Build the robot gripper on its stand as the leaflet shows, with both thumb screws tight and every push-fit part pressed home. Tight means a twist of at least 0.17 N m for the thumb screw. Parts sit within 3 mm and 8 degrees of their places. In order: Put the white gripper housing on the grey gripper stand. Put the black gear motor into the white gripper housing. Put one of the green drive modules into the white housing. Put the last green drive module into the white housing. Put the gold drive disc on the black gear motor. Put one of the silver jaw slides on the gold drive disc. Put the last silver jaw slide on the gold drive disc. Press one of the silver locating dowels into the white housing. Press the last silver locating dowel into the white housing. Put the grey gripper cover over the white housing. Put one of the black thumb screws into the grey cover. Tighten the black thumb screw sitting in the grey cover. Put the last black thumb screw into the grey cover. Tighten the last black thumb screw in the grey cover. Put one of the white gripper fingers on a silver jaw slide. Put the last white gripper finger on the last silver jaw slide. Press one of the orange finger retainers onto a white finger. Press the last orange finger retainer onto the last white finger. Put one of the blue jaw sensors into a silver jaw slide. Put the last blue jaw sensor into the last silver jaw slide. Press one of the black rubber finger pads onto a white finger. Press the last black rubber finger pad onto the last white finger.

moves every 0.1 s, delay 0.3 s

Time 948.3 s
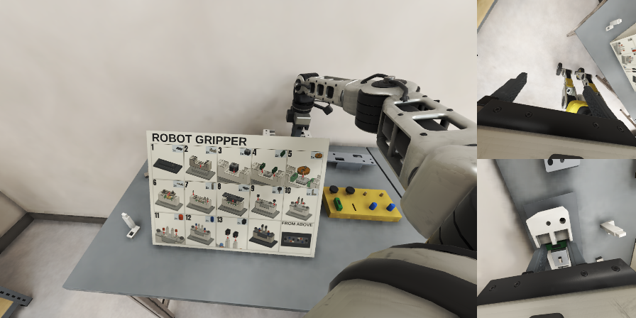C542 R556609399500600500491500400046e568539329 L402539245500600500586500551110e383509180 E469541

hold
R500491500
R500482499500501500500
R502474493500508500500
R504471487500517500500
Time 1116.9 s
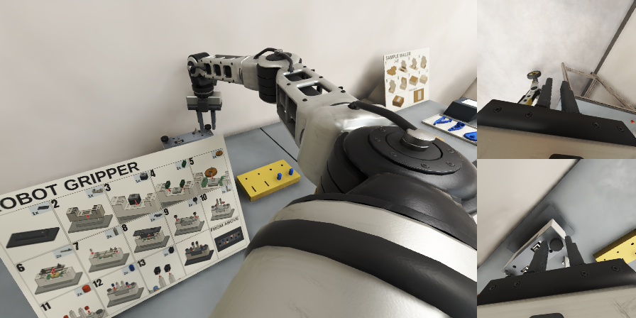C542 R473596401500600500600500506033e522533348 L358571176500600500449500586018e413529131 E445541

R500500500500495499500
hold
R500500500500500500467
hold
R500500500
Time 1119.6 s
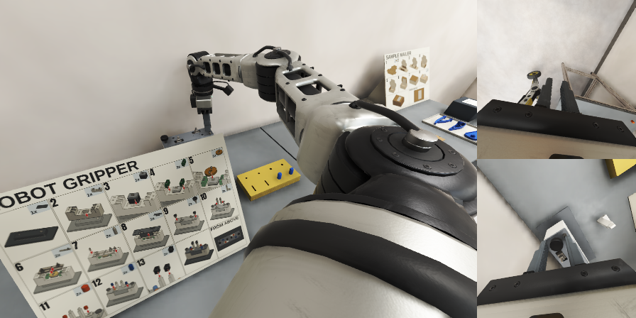C542 R473595401500600500511500401033e521532348 L358570176500600500449500586018e412529131 E445541

R500500500500478500500
R500500500500458500500
R500500500500449500500
R500500500500447500500e501498501
R500500500500447500500
R500500500500447500500
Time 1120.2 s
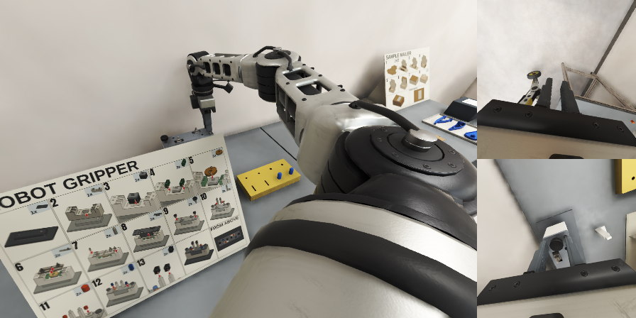C542 R473595401500600500542500409034e521532348 L358570176500600500449500586018e412529131 E445541

R501500500499447500500
R500500500499447500500
R499500500500447500500
R500500500500451500500
R501500500500469500500
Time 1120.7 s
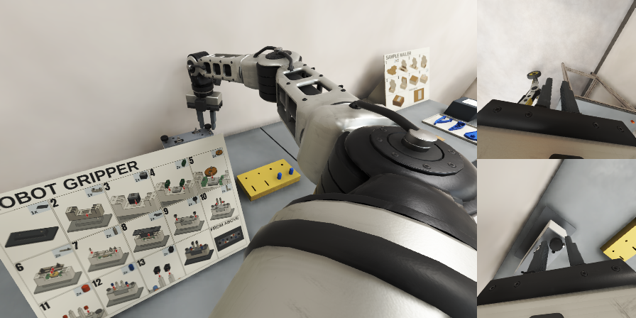C542 R473595401500600500599500486034e522532348 L358570176500600500449500586018e412529131 E445541

hold
hold
R500500500500500500466
hold
hold
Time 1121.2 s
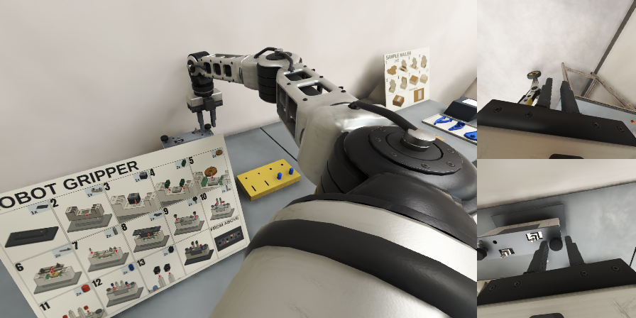C542 R473595401500600500586500551034e522532348 L358570176500600500449500586018e412529131 E445541

hold
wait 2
R500500501500522500500
R500500501500545500500
R500500501500553500500
R500500501500553500500e500496500
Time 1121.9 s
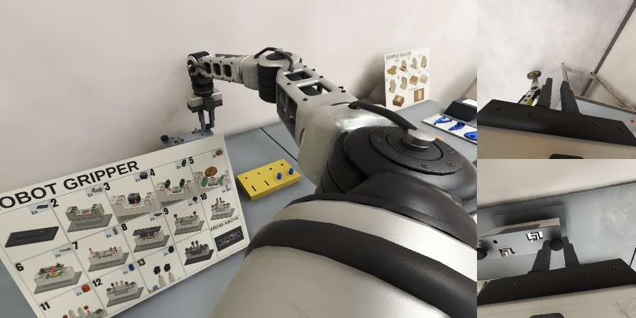C542 R473595401500600500586500551023e522532348 L358570176500600500449500586018e413529131 E445541

R501500501500554500500
R501500501501554499500
R501500501501554499500
R501500501500554500500
R501501500500553500500
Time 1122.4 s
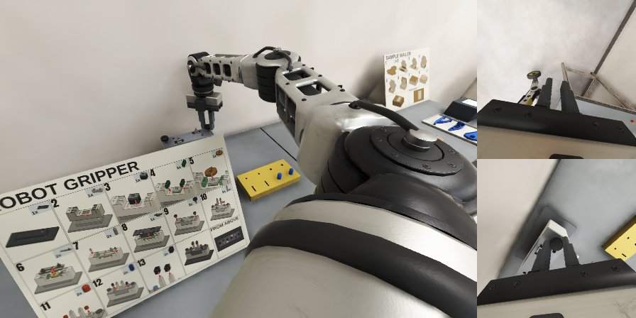C542 R473595401500600499593500463023e521532348 L358570176500600500449500586018e413529131 E445541

R501501500500550500500
R501501500500531499500
R501501500500511499500
hold
R501501500500500500500
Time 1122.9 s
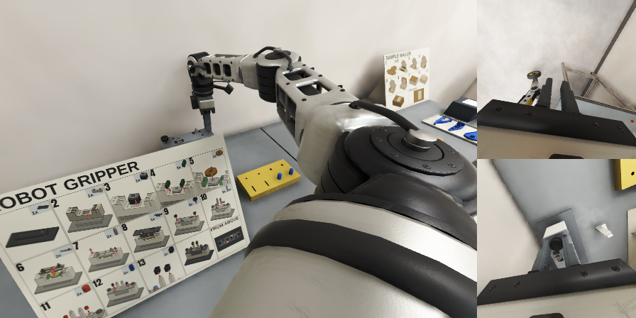C542 R473595401500600500520500402023e522532348 L358570176500600500449500586018e413529131 E445541

hold
R501501500500500500510
hold
hold
hold
R499499500500496500500
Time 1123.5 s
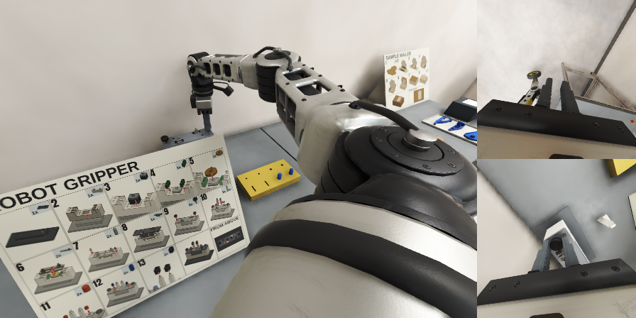C542 R473595401500600500510500401028e521532348 L358570176500600500449500586018e413529131 E445541

R499499500500478500500
R500500500500458500500
R500500500500448500500
R500500500500447500500
R500500500500447500500
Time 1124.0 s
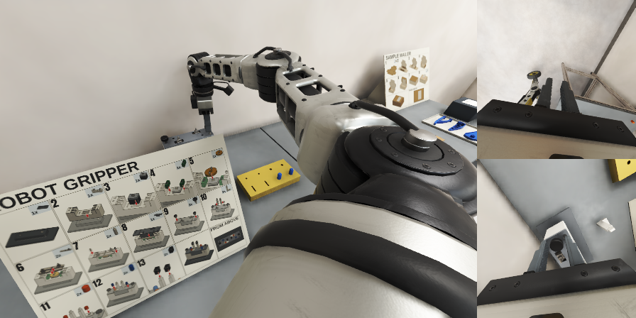C542 R473595401500600500524500403033e521532348 L358570176500600500449500586018e413529131 E445541

R500500500500447500500
R500500500500447500500
R500500500500447500500e498497500 Le500501500
R500500500499447500500
R499499500500450500500
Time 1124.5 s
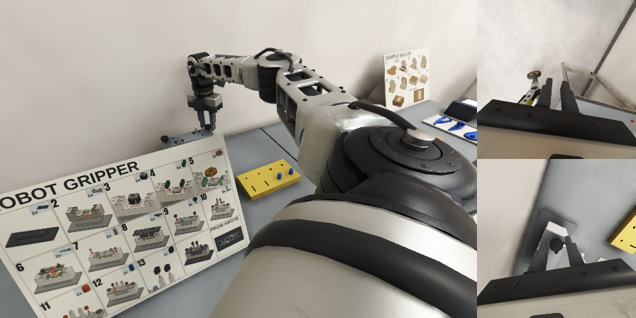C542 R473595401500600500594500466033e522533348 L358570176500600500449500586018e413529131 E445541

R500500500500469500500
R500500500500489500500
R500500500
R500500500500500500467
hold
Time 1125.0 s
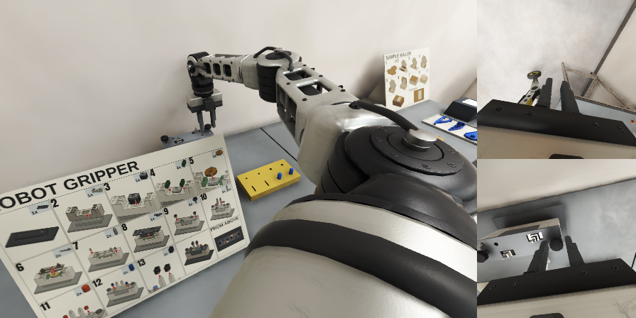C542 R473595401500600500586500551033e522532348 L358570176500600500449500586018e412529131 E445541

hold
hold
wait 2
R500500500500523500500
R500500500500545500500
R500500500500552500500
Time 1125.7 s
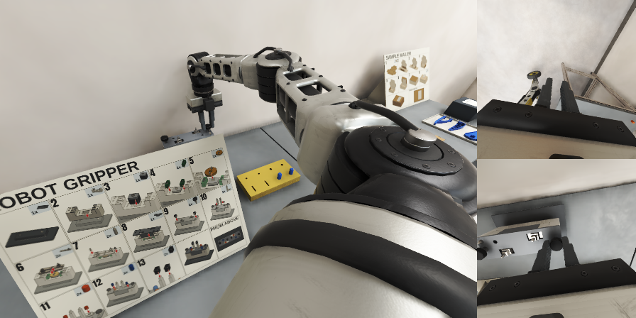C542 R473595401500600500586500551023e522532348 L358570176500600500449500586018e413529131 E445541

R501500500500553500500
R501500500500553500500
R501501500500553499500
R500501500500553499500
R500501500500553500500
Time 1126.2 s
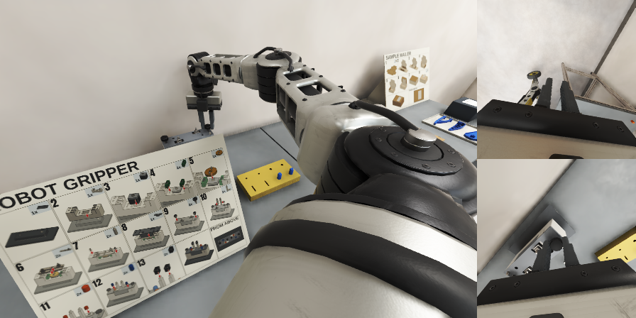C542 R473595401500600500598500481023e522532348 L358570176500600500449500586018e413529131 E445541

R501501500500553500500
R501501500500550500500e499496500 Le500501500
R501501500500531500500
R501501500500511499500
hold
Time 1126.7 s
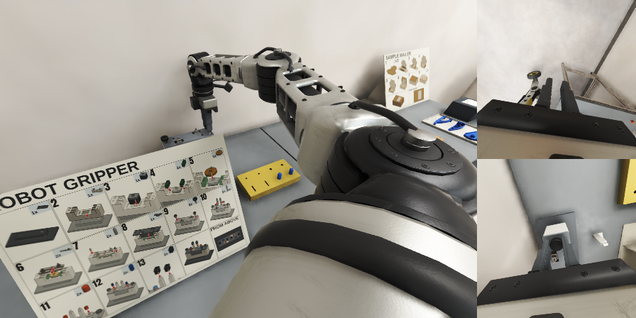C542 R473595401500600500538500407023e522532348 L358570176500600500449500586018e413529131 E445541

hold
R501501500500500500510
hold
hold
R499499500
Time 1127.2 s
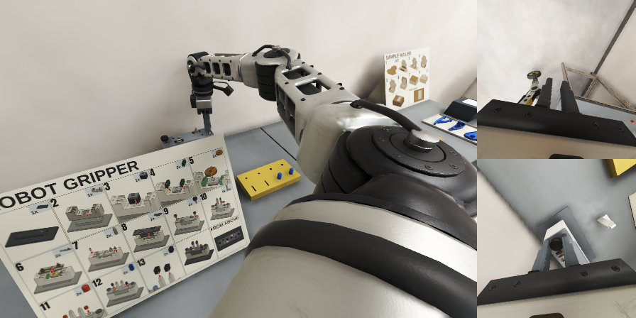C542 R473595401500600500510500401023e521531348 L358570176500600500449500586018e413529131 E445541

R499499500500496500500
R499499500500477500500
R500500500500458500500
R500500500500449500500
R500500500500447500500
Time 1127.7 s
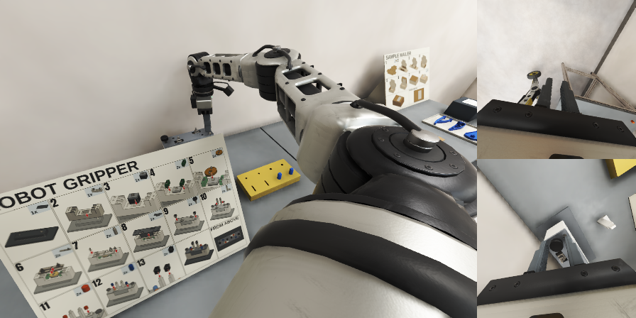C542 R473595401500600500517500401033e521531348 L358570176500600500449500586018e412529131 E445541

R500500500500447500500
R500500500500447500500
R500500500500447500500
R500500500499447500500
R500500500499447500500
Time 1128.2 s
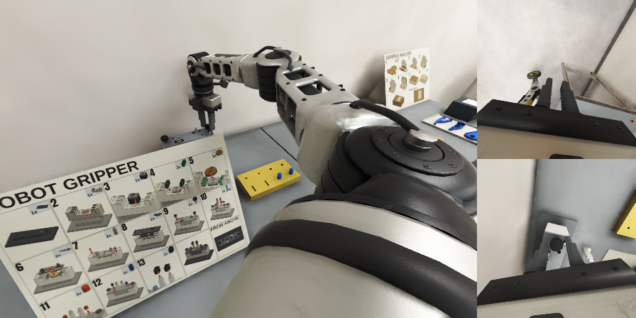C542 R473595401500600500586500448033e522532348 L358570176500600500449500586018e412529131 E445541

R500500500500450500500
R500500500500469500500
R500500500500489500500
hold
R500500500500500500467
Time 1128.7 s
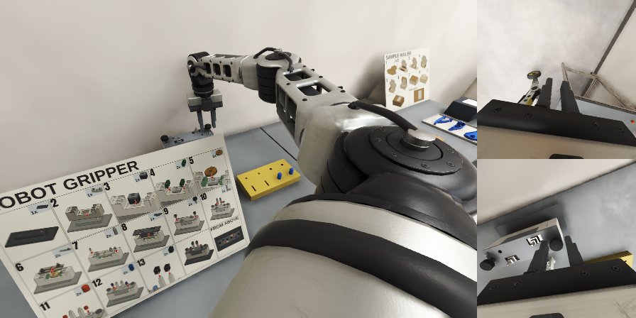C542 R473595401500600500591500542033e522533348 L358570176500600500449500586018e412529131 E445541

hold
hold
hold
hold
hold
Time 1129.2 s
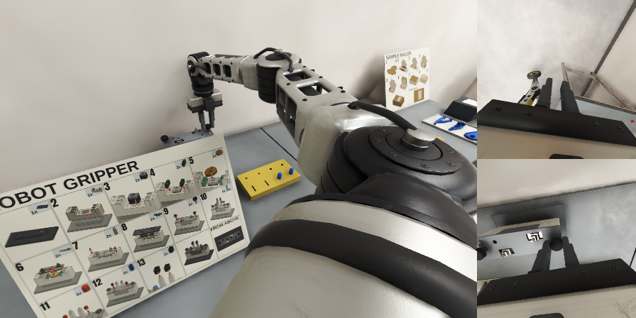C542 R473595401500600500586500551023e522533348 L358570176500600500449500586018e412529131 E445541

R500500501500522500500
R500500501500545500500
R500500501501553500500
R500500501501553500500e501496501
R501500501500554500500
R501500501500554500500
R501500501500553499500
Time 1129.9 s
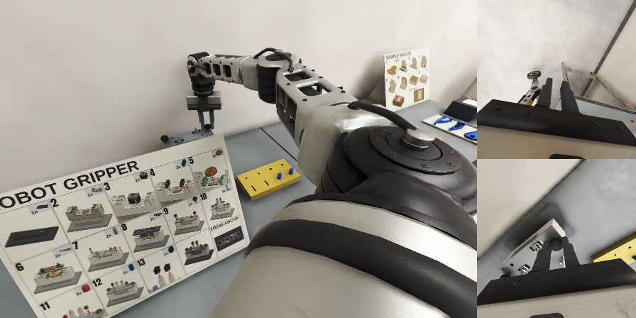C542 R473595401500600500600500492023e522533348 L358570176500600500449500586018e412529131 E445541

R501500501500553499500
R501500500500554499500
R501500500501550500500
R501500500500531500500
R501500500500511500500
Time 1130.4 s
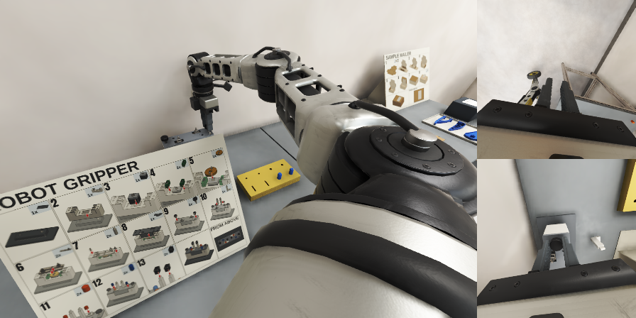C542 R473595401500600500547500412023e521532348 L358570176500600500449500586018e413529131 E445541

hold
hold
R501500500500500499510
hold
hold
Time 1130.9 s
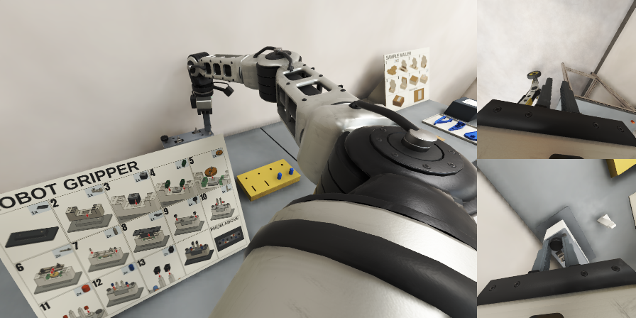C542 R473595401500600500511500401023e522532348 L358570176500600500449500586018e413529131 E445541

hold
hold
hold
R499500500500496500500
R499500500500478500500
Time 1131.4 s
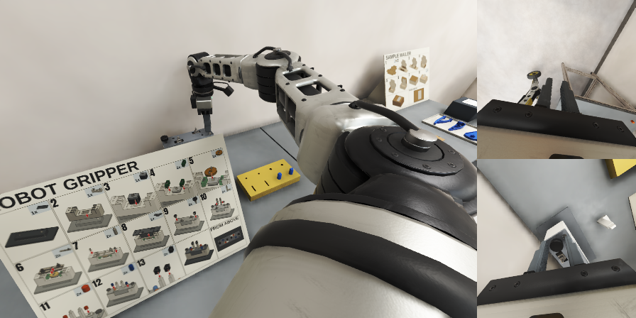C542 R473595401501600500510500401033e521532348 L358570176500600500449500586018e412529131 E445541

R500500500500458500500
R500500500500448500500
R500500500499447500500
R500500500499447500500
R500500500500447500500
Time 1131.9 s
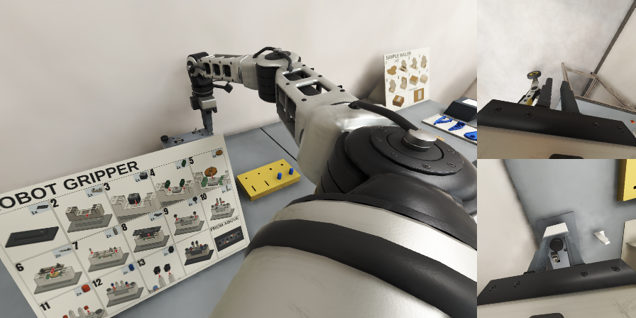C542 R473595401501600500551500414033e521532348 L358570176500600500449500586018e412529131 E445541

R500500500500447500500e501497501
R500499500500447500500
R500499500500447500500
R500500500499450500500
R500500500499469500500
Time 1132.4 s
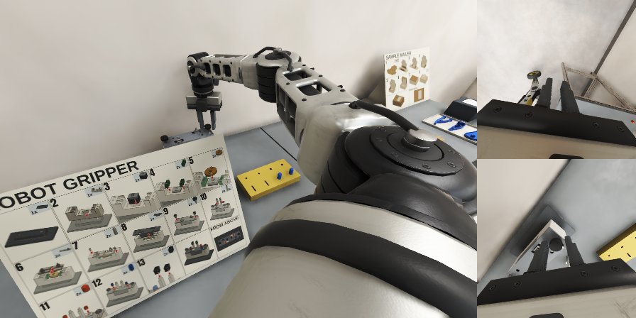C542 R473595401501600500600499496033e521532348 L358570176500600500449500586018e412529131 E445541

R499500500500489500500
hold
R500500500500500500467
hold
hold
